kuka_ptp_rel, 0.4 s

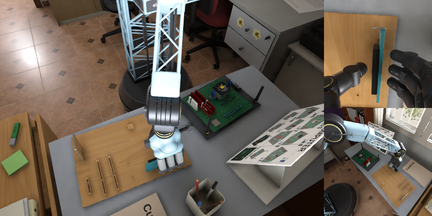R joints 18 63 -13 64 14 54 -27, 842 -352 818, 0 0 -100, 100 -8 0, 40, tips 0 -33 176, 30 30 178, 0 30 178, -30 30 178. Torso joints 504. Camera 1146 -508 1552, -55 27 -79, 45 89 -1

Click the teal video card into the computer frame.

PTP_REL {A1 0.07, A2 0.52, A3 0.14, A4 -0.15, A5 0.03, A6 -0.24, A7 0.06}
GRIP(40.4)
